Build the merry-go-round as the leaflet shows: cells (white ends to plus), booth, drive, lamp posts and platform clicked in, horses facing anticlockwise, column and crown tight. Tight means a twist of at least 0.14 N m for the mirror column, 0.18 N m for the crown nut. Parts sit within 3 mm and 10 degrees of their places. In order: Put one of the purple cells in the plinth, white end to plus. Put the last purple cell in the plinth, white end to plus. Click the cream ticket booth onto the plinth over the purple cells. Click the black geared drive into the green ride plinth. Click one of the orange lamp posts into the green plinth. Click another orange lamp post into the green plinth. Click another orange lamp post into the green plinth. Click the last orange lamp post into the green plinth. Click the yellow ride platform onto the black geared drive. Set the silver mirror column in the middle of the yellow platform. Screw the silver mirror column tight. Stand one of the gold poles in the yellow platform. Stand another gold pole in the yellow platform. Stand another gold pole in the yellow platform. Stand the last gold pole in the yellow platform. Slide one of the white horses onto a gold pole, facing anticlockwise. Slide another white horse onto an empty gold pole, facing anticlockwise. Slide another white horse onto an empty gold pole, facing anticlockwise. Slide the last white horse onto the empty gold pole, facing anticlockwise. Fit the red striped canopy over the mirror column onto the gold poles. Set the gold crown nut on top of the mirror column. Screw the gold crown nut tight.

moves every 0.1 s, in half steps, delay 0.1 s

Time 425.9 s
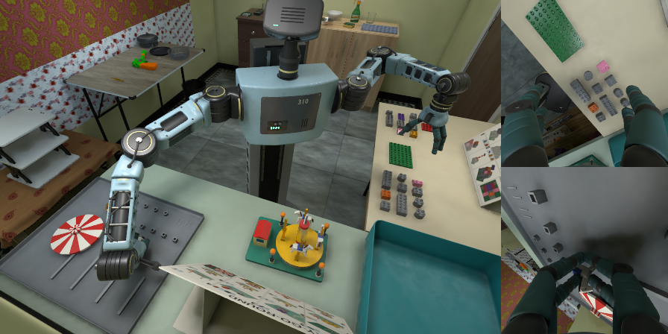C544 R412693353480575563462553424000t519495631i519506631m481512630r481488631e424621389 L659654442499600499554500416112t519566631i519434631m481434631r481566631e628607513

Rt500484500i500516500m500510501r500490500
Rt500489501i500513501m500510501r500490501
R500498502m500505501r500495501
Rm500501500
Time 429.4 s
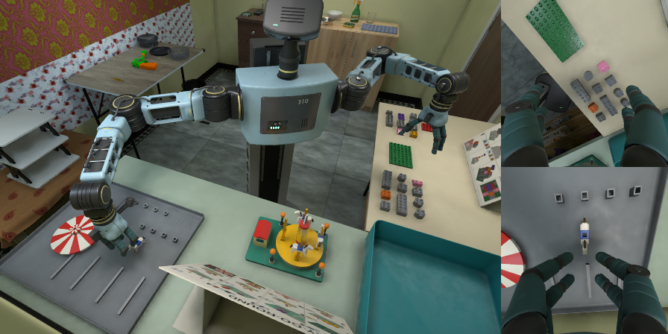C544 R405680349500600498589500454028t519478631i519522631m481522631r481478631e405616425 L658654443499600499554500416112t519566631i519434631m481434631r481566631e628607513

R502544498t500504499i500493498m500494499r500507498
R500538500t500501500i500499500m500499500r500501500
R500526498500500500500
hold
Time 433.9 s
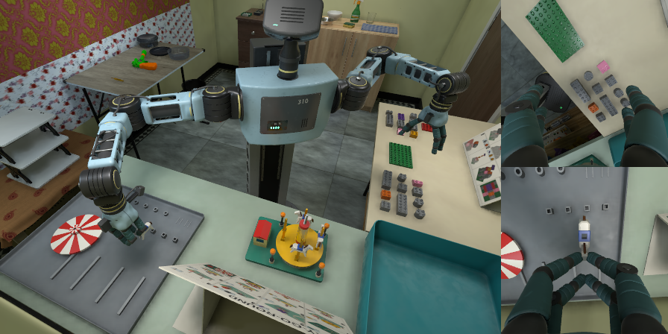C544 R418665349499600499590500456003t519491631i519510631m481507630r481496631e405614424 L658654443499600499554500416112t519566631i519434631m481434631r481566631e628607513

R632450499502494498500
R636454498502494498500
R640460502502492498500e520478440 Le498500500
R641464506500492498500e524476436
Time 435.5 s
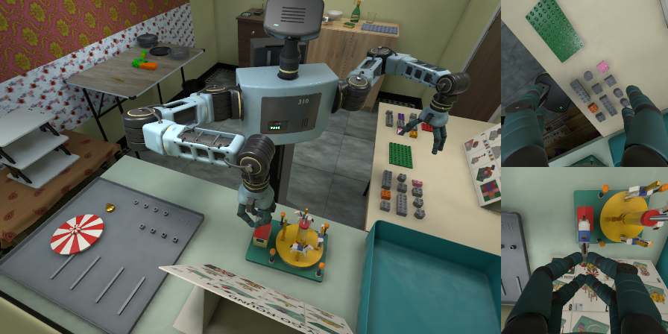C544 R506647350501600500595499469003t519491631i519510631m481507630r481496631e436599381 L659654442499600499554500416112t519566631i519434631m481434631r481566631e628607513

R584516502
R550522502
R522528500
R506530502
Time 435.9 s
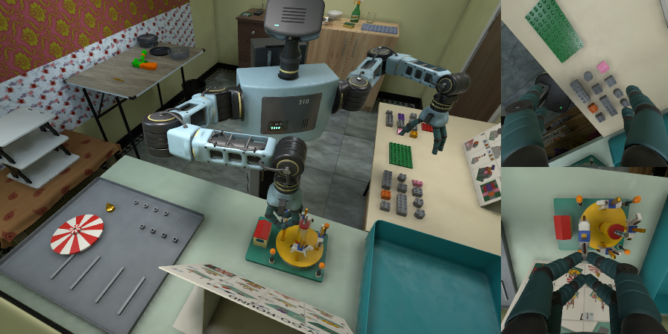C544 R522649350501600500595499470003t519491631i519510631m481507630r481496631e449598375 L659654442499600499554500416112t519566631i519434631m481434631r481566631e628607513

R500524500
hold
R498506500
R498502500
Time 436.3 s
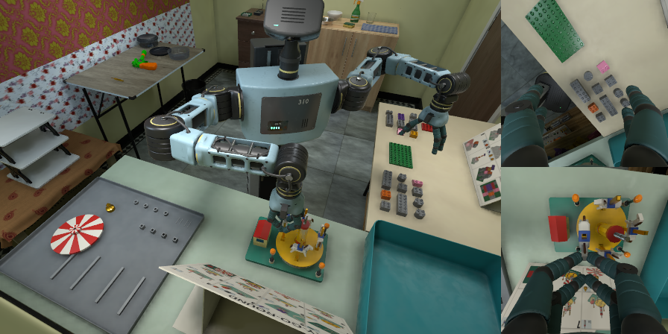C544 R523653350502600500595498470003t519491631i519510631m481507630r481496631e449600374 L659654442499600499554500416112t519566631i519434631m481434631r481566631e628607513

hold
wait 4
R496498502
hold
hold
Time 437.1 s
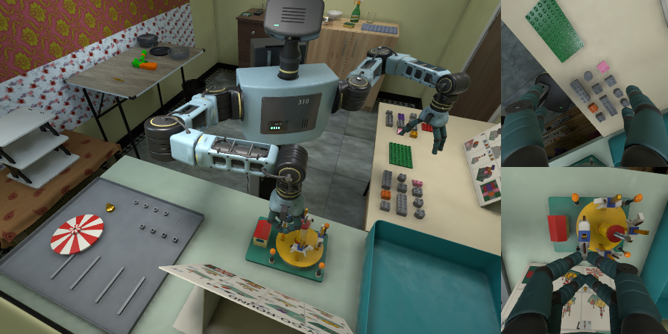C544 R523653350502600500596498470003t519491631i519510631m481507630r481496631e449600374 L659654442499600499554500416112t519566631i519434631m481434631r481566631e628607513

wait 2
R498502502500500498500
R498506502
R498508502
R498508500
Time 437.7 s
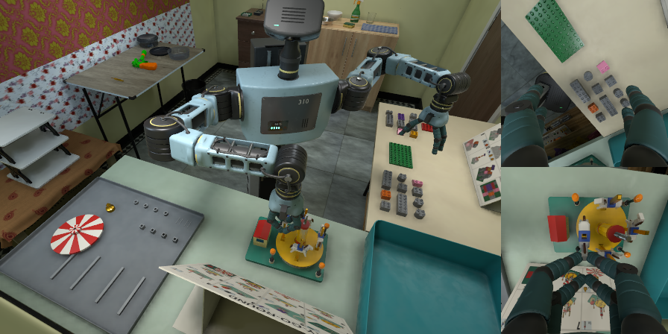C544 R523654350503600500595497470003t519491631i519510631m481507630r481496631e449600374 L659654442499600499554500416112t519566631i519434631m481434631r481566631e628607513

R498508502
R498508502
R496508502
R496508502
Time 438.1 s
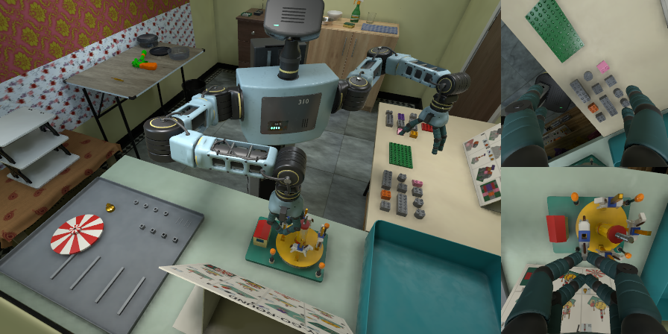C544 R523655350503600500595497470003t519491631i519510631m481507630r481496631e449601374 L659654442499600499554500416112t519566631i519434631m481434631r481566631e628607513

R498510502
R500512502
R500512502
R498514502
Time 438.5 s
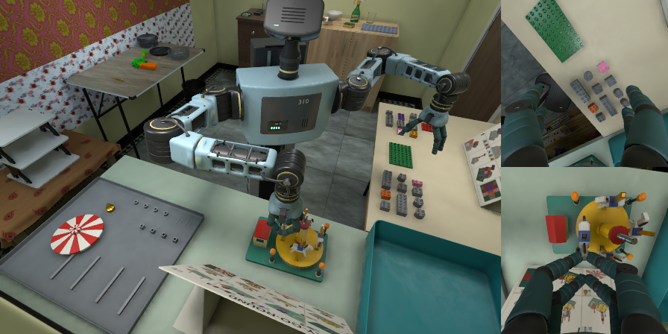C544 R523657350503600500595497470003t519491631i519510631m481507630r481496631e449602374 L659654442499600499554500416112t519566631i519434631m481434631r481566631e628607513

R498514502
R498514502
R498514502
R498514502
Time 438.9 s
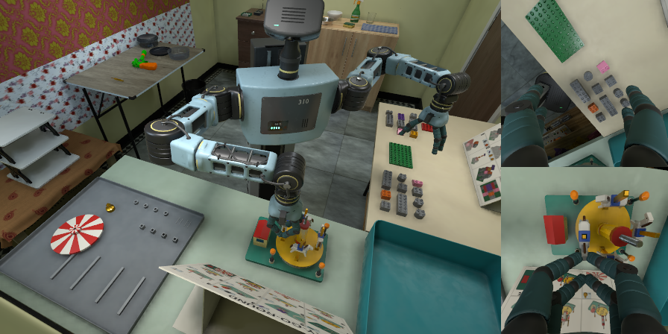C544 R523659350503600500595497470003t519491631i519510631m481507630r481496631e449603374 L659654442499600499554500416112t519566631i519434631m481434631r481566631e628607513

R496514502
R496514502
R496514500
R498514500
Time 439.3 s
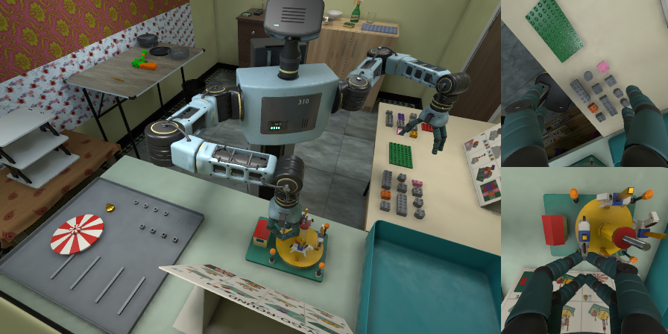C544 R523662350503600500595497470003t519491631i519510631m481507630r481496631e449604374 L659654442499600499554500416112t519566631i519434631m481434631r481566631e628607513

R498514500e500500500
R498514502
R498514502
R498514502
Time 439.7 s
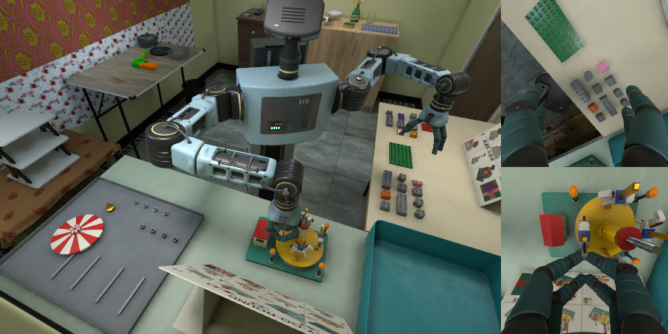C544 R523664350503600500595497470003t519491631i519510631m481507630r481496631e449604374 L659654442499600499554500416112t519566631i519434631m481434631r481566631e628607513

R498514500
R498514500
R498516500
R498514502
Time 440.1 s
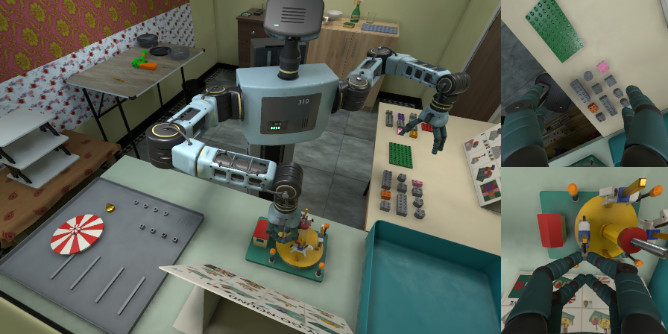C544 R523666350503600500595497470003t519491631i519510631m481507630r481496631e449605373 L659654442499600499554500416112t519566631i519434631m481434631r481566631e628607513

R498510502
hold
hold
hold
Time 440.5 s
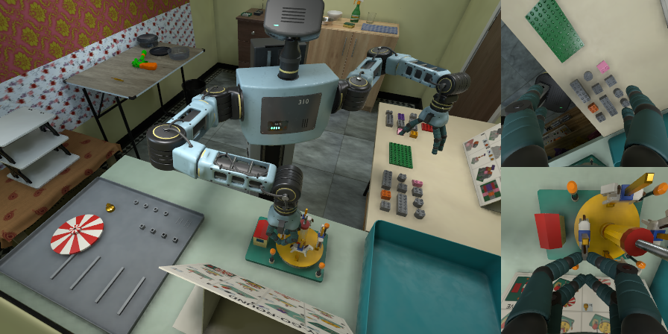C544 R523668350503600500595497470003t519491631i519510631m481507630r481496631e449606373 L659654442499600499554500416112t519566631i519434631m481434631r481566631e628607513

Rt500505498i500491496m500492496r500508496
Rt500499500i500499500m500499500r500499500
Rt500498500i500502500m500502500r500498500
Rt500496500i500504500m500504500r500496500
Rt500490500i500511500m500511500r500487500
Rt500484500i500516499m500514500r500483500
Rt500490500i500511500m500513500
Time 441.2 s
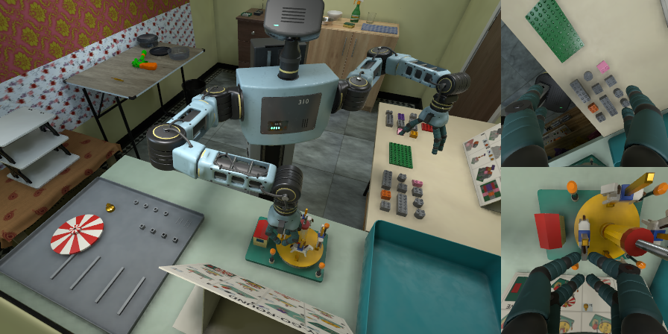C544 R523668350503600500595497470013t519486631i519514631m481511631r481491631e449606373 L659654442499600499554500416112t519566631i519434631m481434631r481566631e628607513

Ri500505500m500508500
hold
hold
hold
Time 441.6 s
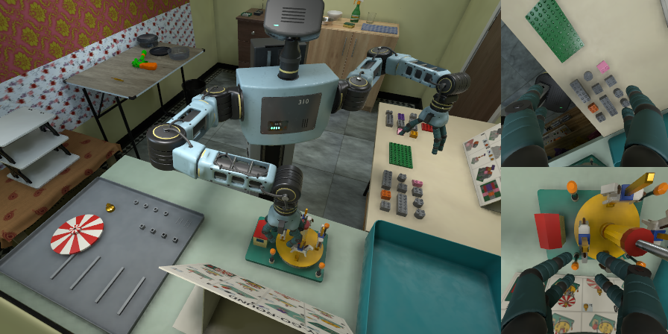C544 R523668350503600500595497470033t519475631i519524631m481524631r481476631e449606373 L659654442499600499554500416112t519566631i519434631m481434631r481566631e628607513

R498498502
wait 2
R496482502
R494466502
R482458505
R467462508
R431468513
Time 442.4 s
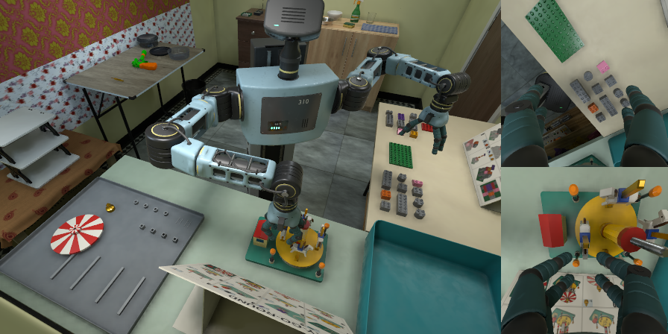C544 R522664351503600500595497470033t519476631i519524631m481524631r481476631e447604374 L659654442499600499554500416112t519566631i519434631m481434631r481566631e628607513

R395474518e409494551
R371484521e393498568
R361490522
R359496522500500502500
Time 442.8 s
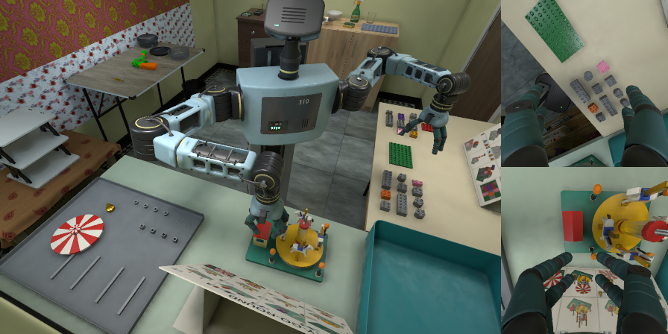C544 R509660352504600499595496470033t519476631i519524631m481524631r481476631e436604380 L659654442499600499554500416112t519566631i519434631m481434631r481566631e628607513

R361500520500502502500
R361504522
R357506524500502502500
R353506523498502502500
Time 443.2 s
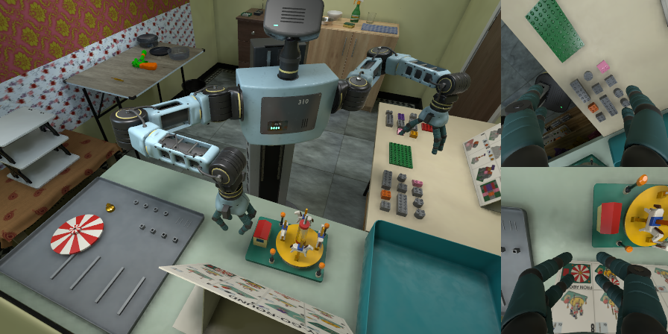C544 R487660355504600499595496470033t519476631i519524631m481524631r481476631e419607395 L659654442499600499554500416112t519566631i519434631m481434631r481566631e628608513

R351504521
R351504523
R353506525498502504500
R354508526
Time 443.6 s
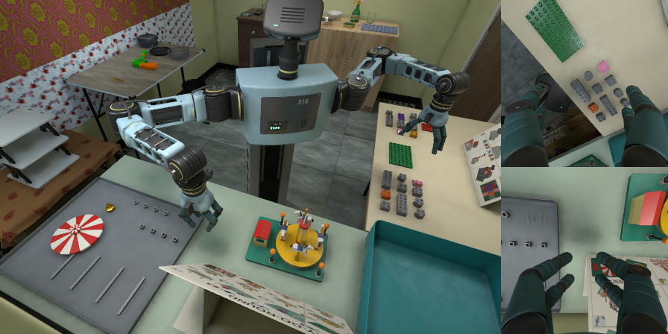C544 R463660357504600498595495469033t519476631i519524631m481524631r481476631e408612413 L659654442499600499554500416112t519566631i519434631m481434631r481566631e628608513

R351510525
R351512523498502502500e490526591
R353514521e496524581
R355514516498502502500e499520566
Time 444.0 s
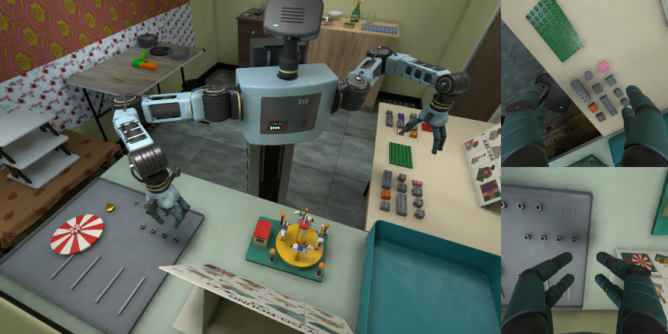C544 R440662361503600497595496469033t519476631i519524631m481524631r481476631e404616430 L659654443499600499554500416112t519566631i519434631m481434631r481566631e628608513

R355512514e502516550
R355514518498502504500e503512540
R355514522e503510538
R357516524498504504500e502506528
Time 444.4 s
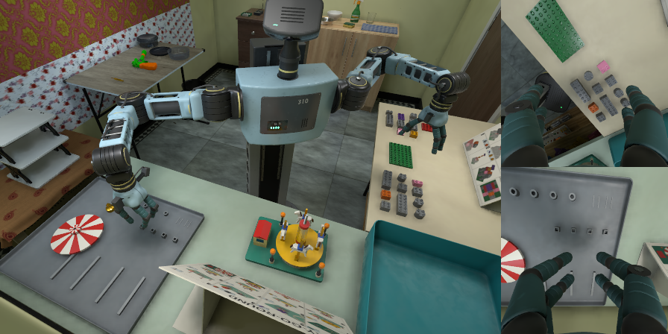C544 R417664363503600496595495468033t519476631i519524631m481524631r481476631e404619439 L658654443499600499554500416112t519566631i519434631m481434631r481566631e628607513

R359518524e501504516
R359522522e500500504
R357526522498502502500e500498496
R357530522e499498486
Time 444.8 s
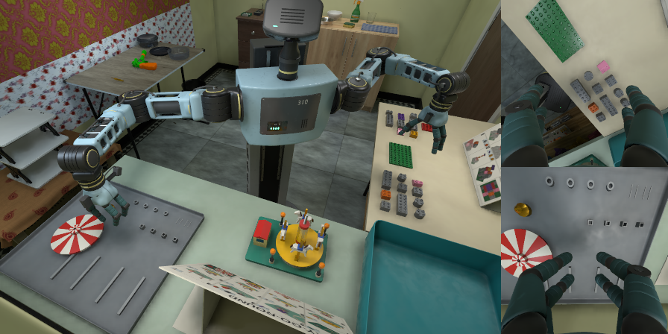C544 R394667366503600495594496467033t519476631i519524631m481524631r481476631e404620443 L658654443499600499554500416112t519566631i519434631m481434631r481566631e628608513

R357532524
R359538524498502504500
R363542524
R383552520
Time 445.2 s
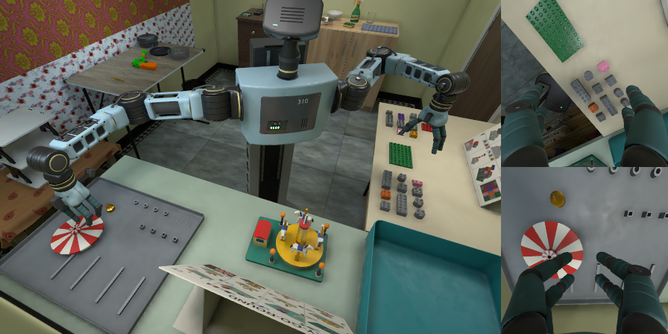C544 R371672369504600494594494466033t519476631i519524631m481524631r481476631e404619439 L658654443499600499554500416112t519566631i519434631m481434631r481566631e628607513

R407556515
R440554508
R468544504
R488528501
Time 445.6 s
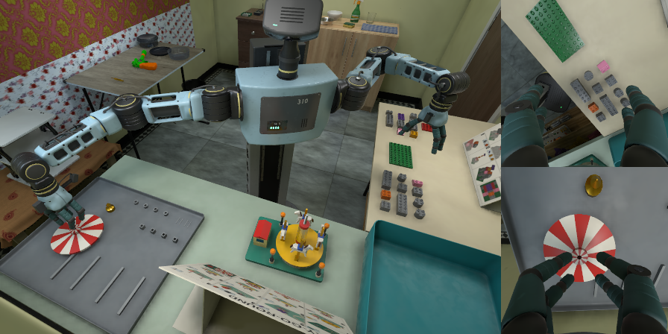C544 R355681371504600494594495466033t519476631i519524631m481524631r481476631e404618430 L658654443499600499554500416112t519566631i519434631m481434631r481566631e628607513

hold
hold
R500498498
hold
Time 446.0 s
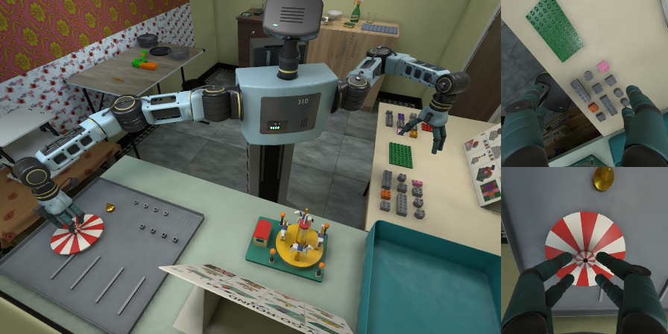C544 R353684371502600494594496466033t519476631i519524631m481524631r481476631e404618428 L658654443499600499554500416112t519566631i519434631m481434631r481566631e628607513

hold
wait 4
R504498500
hold
hold
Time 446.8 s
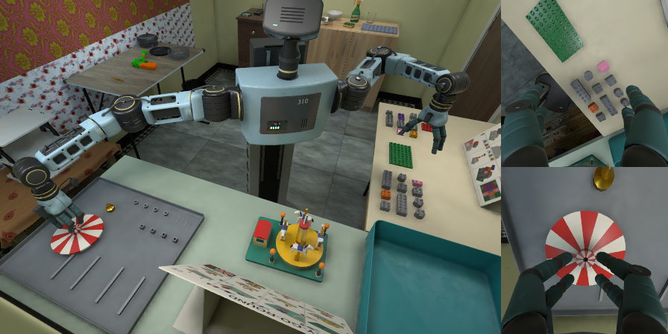C544 R353684371502600494594496466033t519476631i519524631m481524631r481476631e404617428 L658654443499600499554500416112t519566631i519434631m481434631r481566631e628607513

hold
hold
R504510500
R506522500
R506534500
